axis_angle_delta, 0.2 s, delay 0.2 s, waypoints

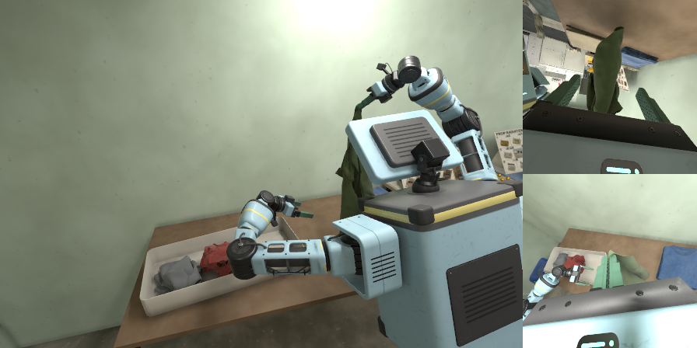R 472 -51 711, 69 37 -62, 39 -92 -11, 2. L 463 222 292, 6 -89 -46, 100 6 0, 100. Base. Camera -428 635 906, 89 -23 -40, -29 -95 -9

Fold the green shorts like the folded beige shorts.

right position: 0.0 0.0 0.2; rotation: -0.66 -0.40 0.64 9.5; gripper: 0.0
left position: -0.1 0.0 0.0; rotation: 0.24 0.20 0.95 0.7
base: -0.1 0.0 0.0
